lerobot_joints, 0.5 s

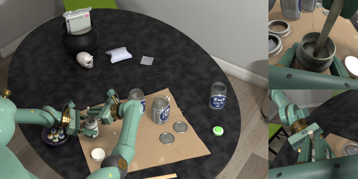R joints 77 0 -52 37 141 -94 123, 597 81 160, -25 89 -37, 96 27 0, 8. L joints 55 40 -67 95 51 -22 -164, 606 81 55, 62 -66 -43, -73 -68 0, 63. Torso joints 246. Camera -164 -724 1354, 57 43 -70, 60 -80 -1
{"right_j1.pos": 76.9, "right_j2.pos": 0.4, "right_j3.pos": -51.8, "right_j4.pos": 37.0, "right_j5.pos": 141.3, "right_j6.pos": -93.9, "right_j7.pos": 122.6, "right_grip.pos": 8, "left_j1.pos": 55.0, "left_j2.pos": 39.9, "left_j3.pos": -67.3, "left_j4.pos": 95.4, "left_j5.pos": 50.8, "left_j6.pos": -22.4, "left_j7.pos": -163.8, "left_grip.pos": 57, "t1.pos": 246.2}

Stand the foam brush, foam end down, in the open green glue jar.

{"right_j1.pos": 77.1, "right_j2.pos": 0.1, "right_j3.pos": -51.7, "right_j4.pos": 36.1, "right_j5.pos": 141.5, "right_j6.pos": -94.2, "right_j7.pos": 122.4, "right_grip.pos": 54, "left_j1.pos": 55.0, "left_j2.pos": 39.8, "left_j3.pos": -67.3, "left_j4.pos": 95.3, "left_j5.pos": 50.7, "left_j6.pos": -22.4, "left_j7.pos": -163.8, "left_grip.pos": 52, "t1.pos": 246.1}
